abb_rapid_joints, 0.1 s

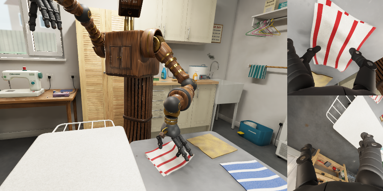R joints 111 -21 2 8 -112 -67, 676 14 1334, 0 0 -100, 0 100 0, 126, tips 0 -75 145, 23 74 147, 0 74 147, -23 74 147. L joints -6 44 96 43 -88 82, 414 487 789, 0 1 -100, -20 -98 -1, 78, tips 0 49 145, 23 -102 129, 0 -47 147, -23 -103 129. Torso joints 806. Camera 1039 666 1220, -86 -45 -24, -47 88 3
T_ROB_R: MoveAbsJ [111.1,-21.0,2.5,8.0,-112.2,-67.3], vmax, fine, tool0;
T_ROB_R: g_MoveTo 126.1;
T_ROB_R: Set_thumb [0.0,-75.3,145.1];
T_ROB_R: Set_index [23.0,73.6,146.7];
T_ROB_R: Set_middle [0.0,73.6,146.7];
T_ROB_R: Set_ring [-23.0,73.6,146.7];
T_ROB_L: MoveAbsJ [-6.4,44.1,95.6,43.2,-87.5,82.5], vmax, fine, tool0;
T_ROB_L: g_MoveTo 77.9;
T_ROB_L: Set_thumb [0.0,48.6,145.0];
T_ROB_L: Set_index [23.0,-102.3,129.1];
T_ROB_L: Set_middle [0.0,-46.9,146.8];
T_ROB_L: Set_ring [-23.0,-102.6,129.0];
Set_torso [805.7];

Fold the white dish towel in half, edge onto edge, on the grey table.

T_ROB_R: MoveAbsJ [110.5,-20.8,3.7,7.8,-112.7,-67.2], vmax, fine, tool0;
T_ROB_L: MoveAbsJ [-5.5,42.3,94.0,41.5,-87.3,72.2], vmax, fine, tool0;
T_ROB_L: g_MoveTo 78.5;
T_ROB_L: Set_thumb [0.0,49.6,145.4];
T_ROB_L: Set_index [23.0,-102.7,128.6];
T_ROB_L: Set_middle [0.0,-47.0,146.8];
T_ROB_L: Set_ring [-23.0,-102.3,129.1];
